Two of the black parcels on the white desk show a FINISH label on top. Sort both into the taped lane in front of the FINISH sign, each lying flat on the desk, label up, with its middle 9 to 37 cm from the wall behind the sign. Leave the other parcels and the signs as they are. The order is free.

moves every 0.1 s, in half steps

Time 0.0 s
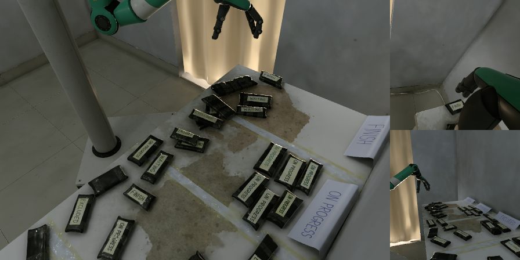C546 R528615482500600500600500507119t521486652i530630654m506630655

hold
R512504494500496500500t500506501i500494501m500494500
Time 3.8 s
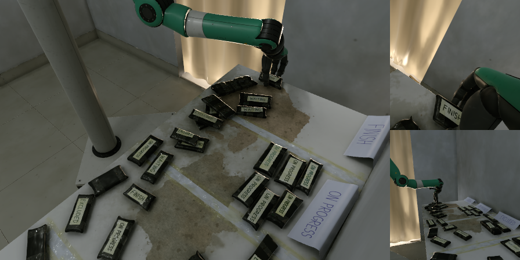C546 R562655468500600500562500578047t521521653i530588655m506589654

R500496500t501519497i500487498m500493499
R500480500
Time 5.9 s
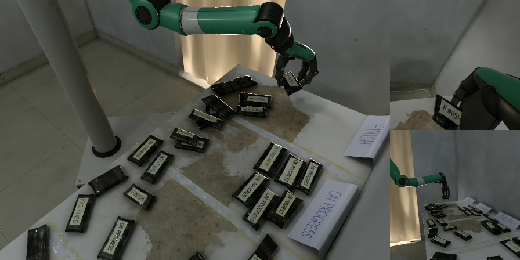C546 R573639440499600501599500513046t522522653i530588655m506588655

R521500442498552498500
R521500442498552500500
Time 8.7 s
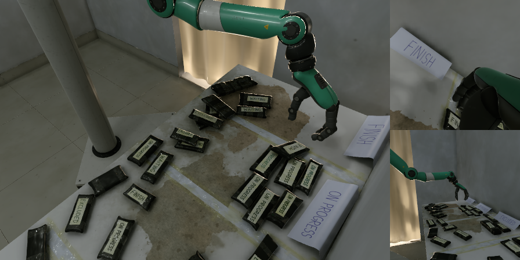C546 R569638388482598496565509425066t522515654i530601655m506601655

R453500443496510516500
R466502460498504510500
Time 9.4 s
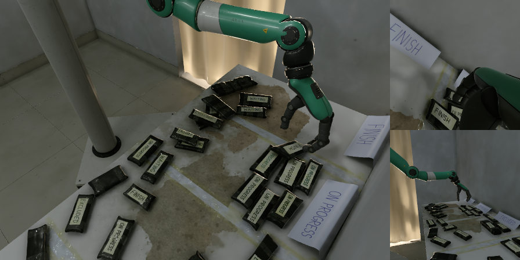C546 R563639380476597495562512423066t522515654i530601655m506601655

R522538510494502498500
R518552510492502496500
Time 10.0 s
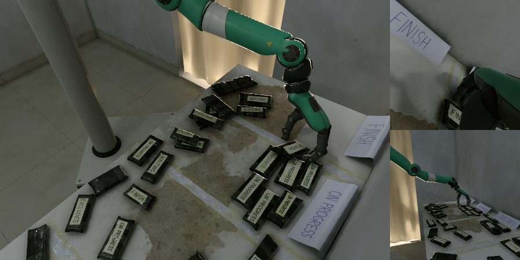C546 R566653382478597491561507421066t522515654i530601655m506601655

R498506500
hold
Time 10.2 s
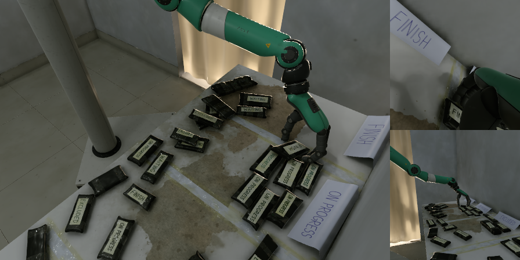C546 R566653382478597491561506421066t522515654i530601655m506601654

Rt500504500i500497500m500497500
Rt500510500i500492500m500492500
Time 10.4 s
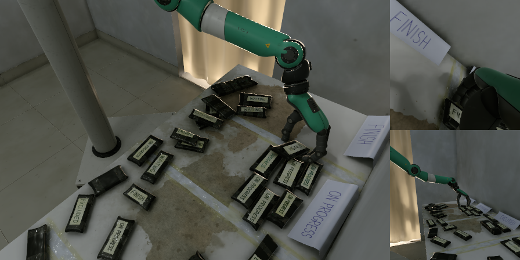C546 R566653381478597491561506421063t522517654i530600655m506600655

Rt500513500i500488500m500488500
Rt500512500i500488500m500488500
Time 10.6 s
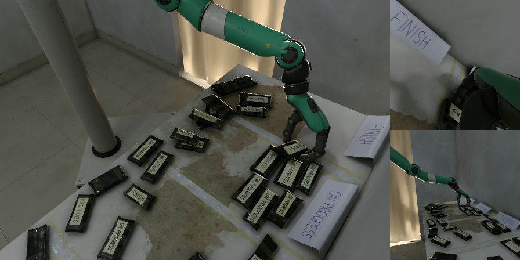C546 R566653381478597491561506421048t522524654i529593655m506592655

Rt500510500i500488500m500488500
Rt500501499i500498499m500500499
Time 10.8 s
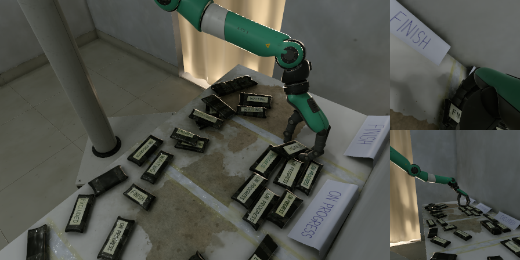C546 R566653381478597491561506421046t521523654i529590655m506589655

Rt500507498i500497499m500501499
Rt501513497i500496498m500500498
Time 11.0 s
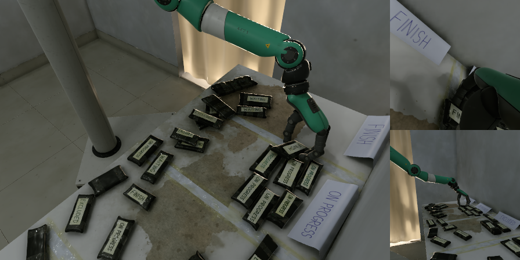C546 R566653381478597491561506421047t521524653i529591654m506591654

R500498500i500494499m500498499
R502482502t501513498i500492499m500495499
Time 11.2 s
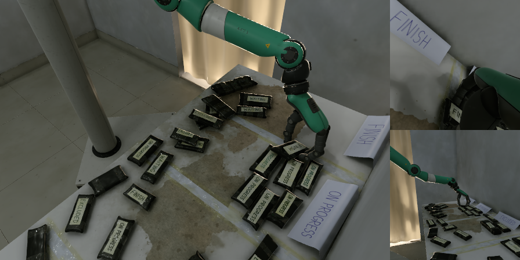C546 R566653382478597491561507421046t521525653i529592654m506591654

R504464502t501512498
R504456502
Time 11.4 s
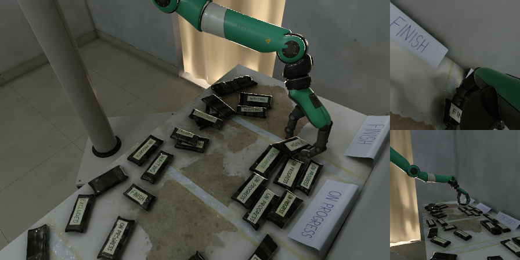C546 R566648382478597491561506421045t521525653i529592655m505590654

R504462502
R502476500
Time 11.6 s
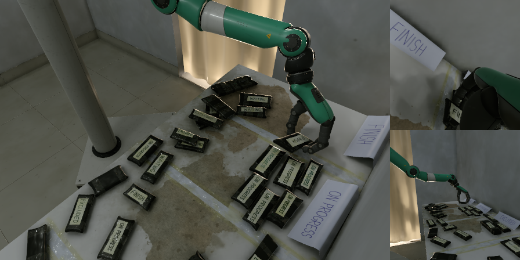C546 R567645382478597491561506421045t521525653i529592655m505590654

hold
R500498500
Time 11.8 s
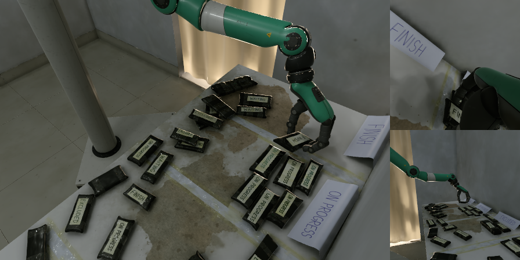C546 R567644382478597491561507421045t521525653i529591655m505590654

hold
hold
hold
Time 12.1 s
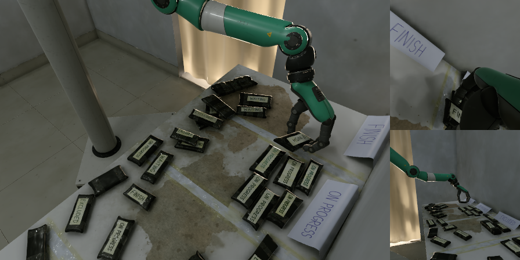C546 R567644382478597491561507421045t521525653i529591655m505590654

R514500518
R532498538502498498500
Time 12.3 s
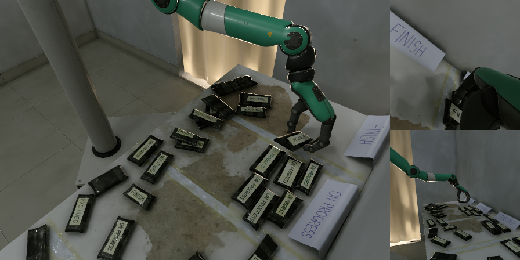C546 R568644383478597491561507421045t521525653i529591655m505590654

R549496559504490490500
R559498573508484480500
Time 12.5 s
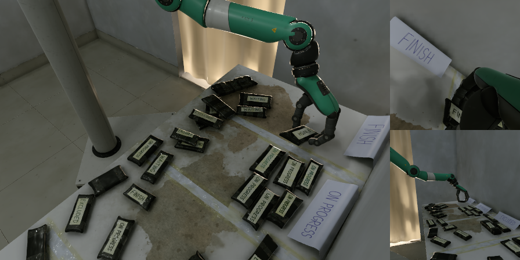C546 R574644389482598492564506423045t521525653i529592655m505590654

R563504581512480476500
R565512579514480476500
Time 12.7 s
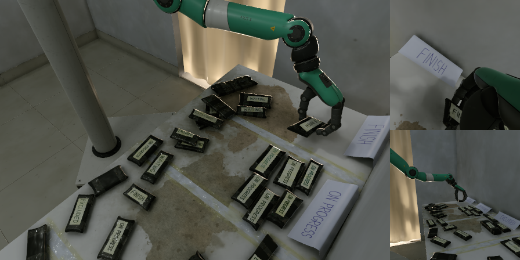C546 R581644399491599495570503428045t521525653i530591655m505590654

R553530563512486482500
R537546546508492490500
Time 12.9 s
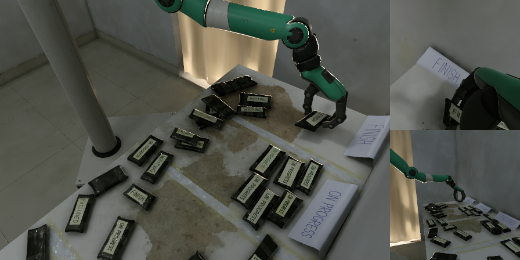C546 R587647406497600499574501433045t521525653i530591655m505590654

R518546524504496494500
R506536508t501509499i500494499m500497499
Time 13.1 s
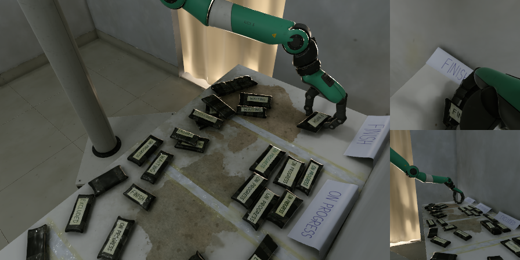C546 R590651409499600500575501434045t521525653i530591655m505590654

R500518500t500503500i500498500m500499500
Rt500499500i500501500m500501500
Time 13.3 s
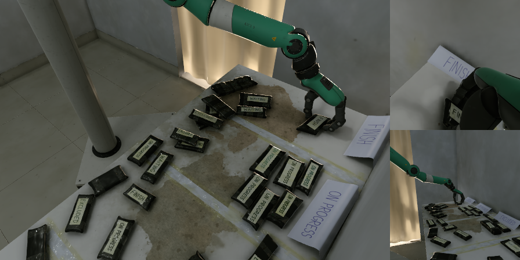C546 R590655410500600500575500434046t521525653i529591654m505590654

Rt500499500i500502500m500502500
Rt500498500i500502500m500502500
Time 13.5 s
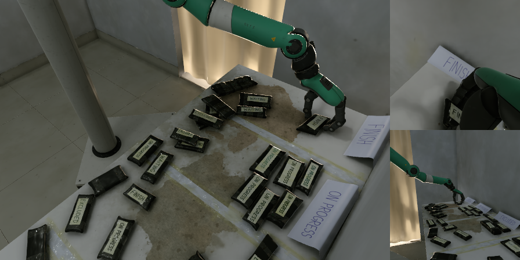C546 R590655410500600500575500434049t521523653i530593655m505592654

Rt500498500i500503500m500503500
Rt500494500i500506500m500505500
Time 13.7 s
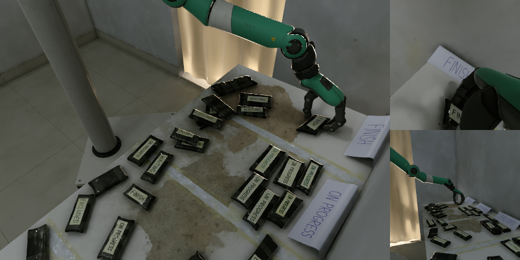C546 R590655410500600500575500434051t521523653i530594655m505593654

Rt500494500i500507500m500505500
Rt500494500i500506500
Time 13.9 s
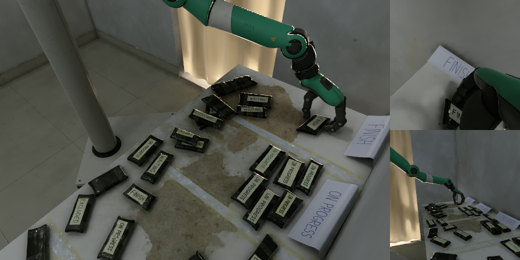C546 R590655410500600500575500434059t521518653i530598654m505597654

Ri500504500m500503500
hold
Rm501502500
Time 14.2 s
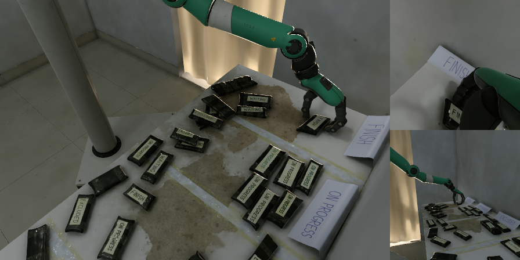C546 R590655410500600500575500434062t521517653i530601654m505598654

hold
Rt501500500i500499500
Rt501504500i500498500m500499500
R500498500t501506500i500497500
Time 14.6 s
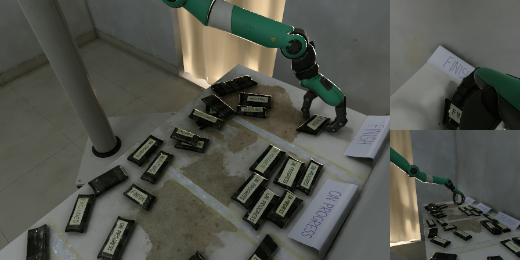C546 R590655410500600500575500434062t521517653i530600654m506599654

R500482500t500504500
R498458498t500499500i500499500m500501500
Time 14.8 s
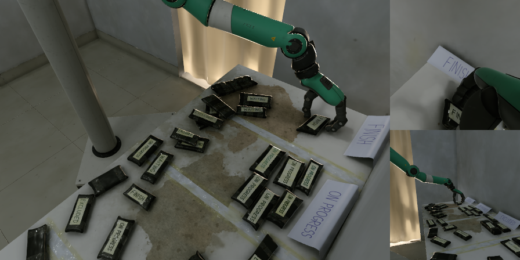C546 R590653410500600500575500434057t522521653i530598654m506598654

R482434490500502500500t499496500i500501500
R462422482500506500500
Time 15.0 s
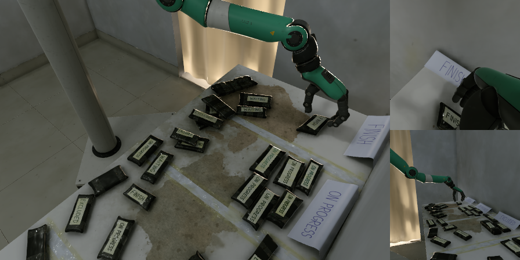C546 R588646409500600500575500434059t522519653i530598654m506599654

R434436473500514500500
R414460467500520502500t500499500
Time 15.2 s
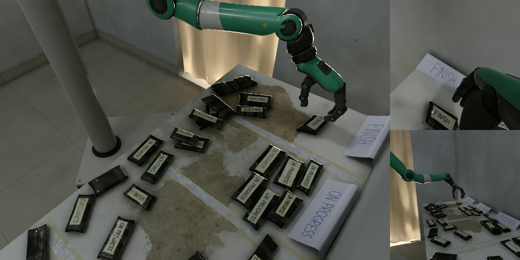C546 R582638406501600500571499430061t521517653i530599654m506599654

R404482461500526502500
R401492457500532502500
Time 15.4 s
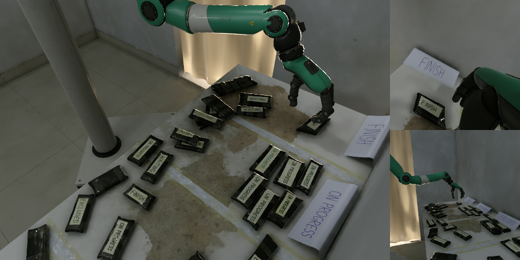C546 R571636402501600500565499424062t521517653i530599654m506599654

R399500459502534502500
R399502459500532502500
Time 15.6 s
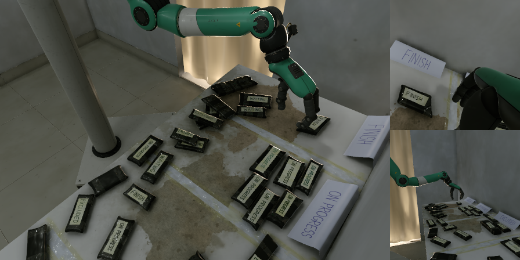C546 R560636397501600500554499416062t521517653i530599654m506599654

R399502457500532504500
R399500457500534504500
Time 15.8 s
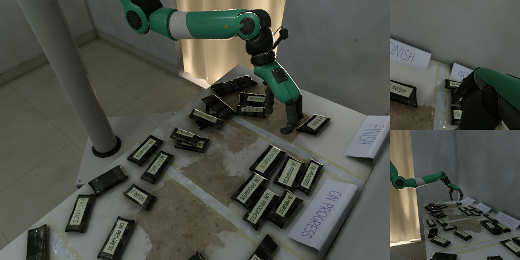C546 R549636393501600500544500410062t521517653i530599654m506599654

R397500457500534502500
R397502459500532502500
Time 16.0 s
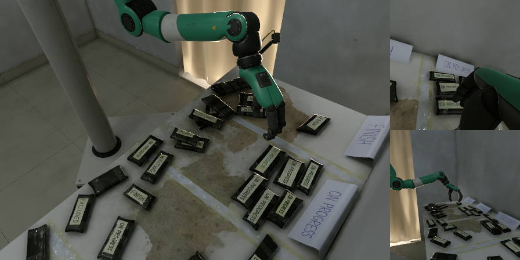C546 R538636388501600500532500405062t521517653i530599654m506599654

R399502459500532502500
R401502457500532502500
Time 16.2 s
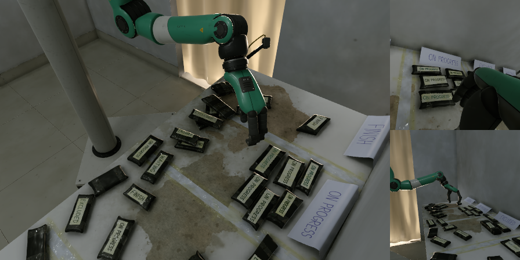C546 R527636384501600500520500402062t521517653i530599654m506599654

R399502457500534502500
R399502459500534504500
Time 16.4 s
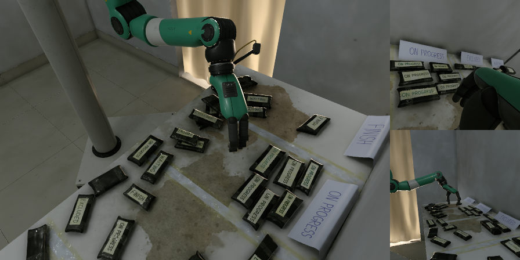C546 R516636379501600501508500400062t521517653i530599654m506599654

R399500457498532504500
R399500457500532502500
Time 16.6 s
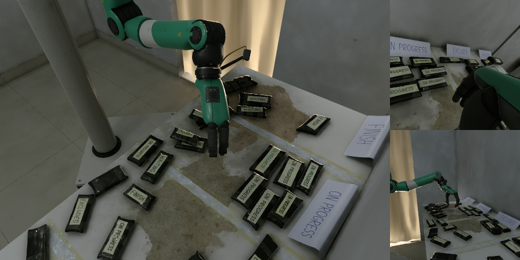C546 R507636376501600500499500400062t521517653i530599654m506599654

R397500457500534502500
R399500457500532502500
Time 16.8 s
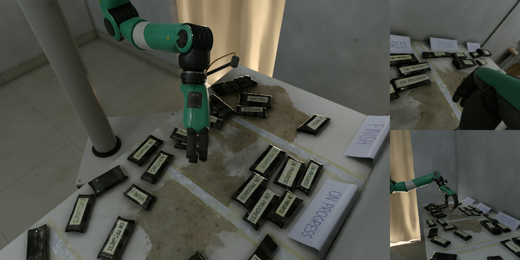C546 R493636370501600500483501401062t521517653i530599654m506599654

R399500459500532502500
R399502459498534502500
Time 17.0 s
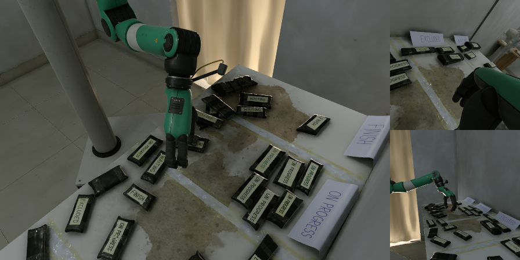C546 R485636367501600501475501403062t521517653i530599654m506599654

R399504459498532502500
R399508459500530502500
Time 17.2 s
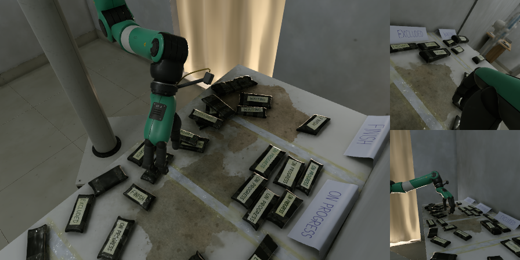C546 R474636362501600500463500407062t521517653i530599654m506599654

R403514459500526502500
R412520461500520502500
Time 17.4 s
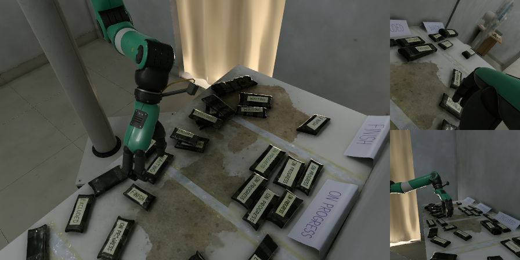C546 R461638357501600501451501413062t521517653i530599654m506599654

R432522471498512502500
R456520483
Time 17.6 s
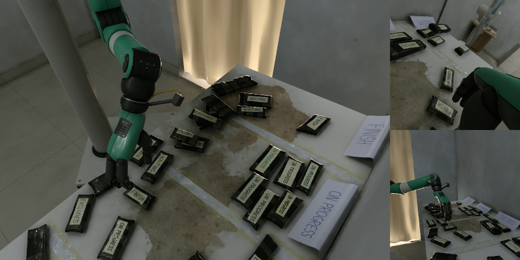C546 R453640353501600500447501415062t521517653i530599654m506599654

R478512492
R492504496500500502500
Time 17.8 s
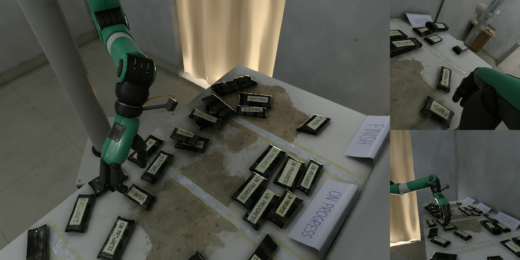C546 R450641352501600500446500416062t521517653i530599654m506599654

hold
R502500500
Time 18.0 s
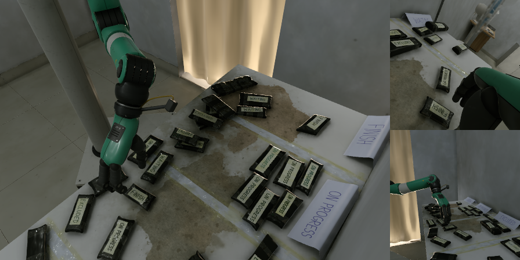C546 R450642352500600500446500416062t521517653i530599654m506599654

hold
hold
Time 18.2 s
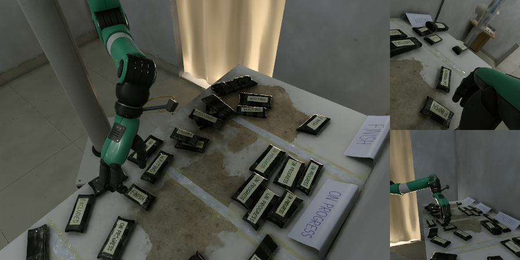C546 R450642352500600500446500416062t521517653i530599654m506599654

R512500486t500502500i500499500
R524502472t500506500i500496500m500498500
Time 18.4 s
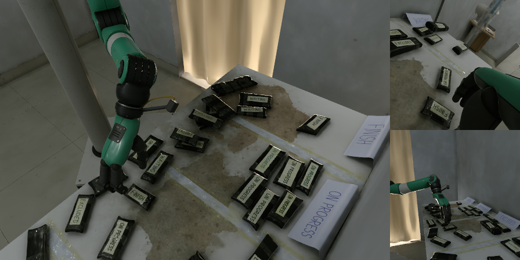C546 R451642351500600500446500416061t521517653i530599654m506599654

R536514460t500502500i500499500m499500500
R539530458t500506499i500496500m500498500
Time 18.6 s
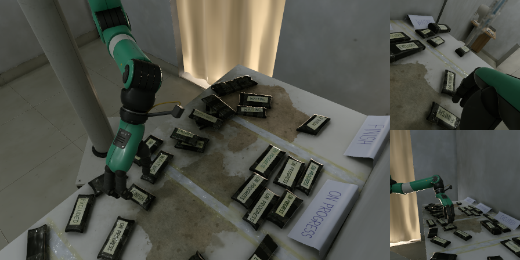C546 R454643347500600500446500416056t521521653i530597654m506598654

R528544470t500498500i500501500m500499500
R512550488
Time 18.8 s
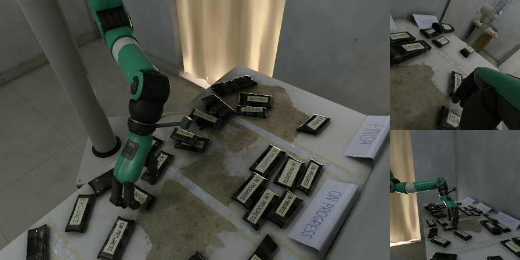C546 R458648343500600501446500416054t521522653i530596654m506597654

R502542498
R500528500
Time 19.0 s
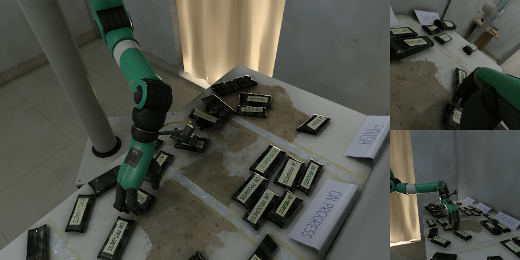C546 R458653342500600501446500416058t521519653i530597654m506597654

R500514500
R500506500
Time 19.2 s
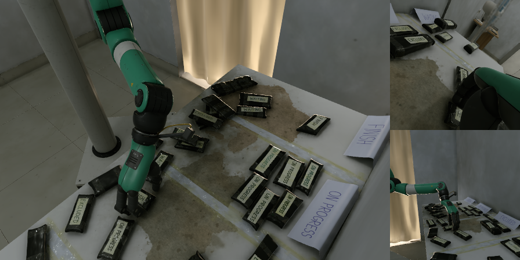C546 R458655342500600500446500416058t521519653i530597654m506597654

hold
Rt500503500i500498500m500498500
Rt500509500i500492500m500492500
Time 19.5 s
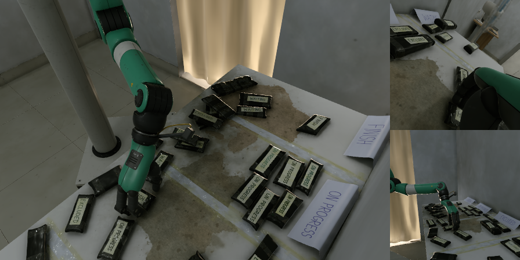C546 R458655342500600500446500416058t521519653i529597654m506597654

Rt500512500i500488500m500488500
Rt500512500i500488500m500488500
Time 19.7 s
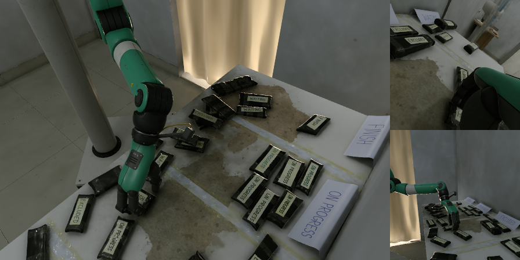C546 R458654342500600500446500416046t521524654i529591654m506590654

Rt500511500i500488500m500488500
Rt501501499i501500500m500501500
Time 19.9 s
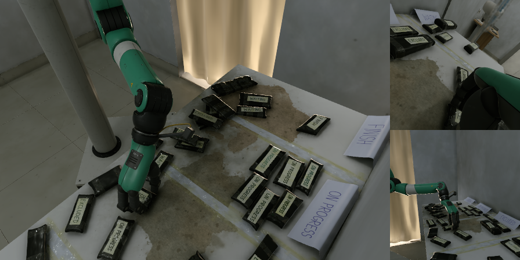C546 R458654342500600500446500416039t521527654i529586655m506585655

Rt501506498i500499499m500501499
Rt501511497i500497498m500500498
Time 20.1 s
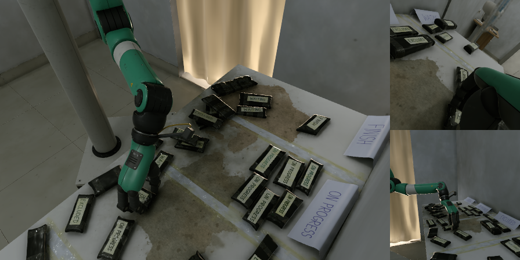C546 R458654342500600500446500416040t521526653i530586655m506587655

R498500502t501512498i500495499m500497499
R498486502t501512498i500493499m500495499
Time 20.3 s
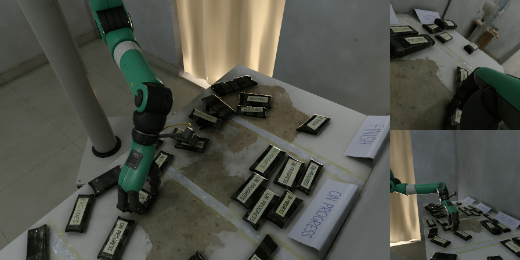C546 R458655342500600500446500416038t521528653i530587654m506587654

R500466500
R502446500i500492498
